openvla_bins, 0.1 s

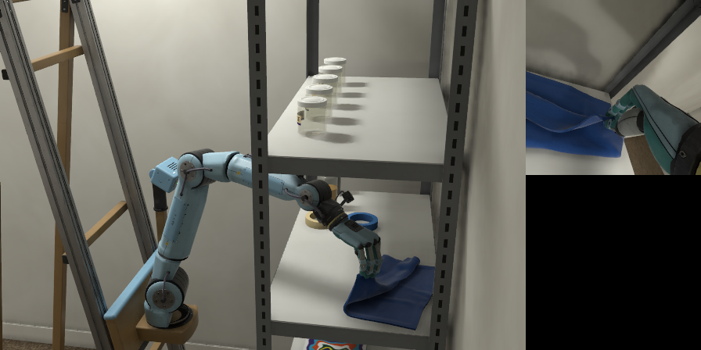R 272 236 1580, 25 96 15, 71 -8 -70, 1, tips 14 37 125, 21 53 126, 4 52 127, -13 47 122, -28 48 109. Camera 1815, -2 -94 -34

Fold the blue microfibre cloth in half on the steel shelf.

130 128 127 127 130 128 0 128 128 128 128 128 128 128 128 128 128 128 128 128 128 128
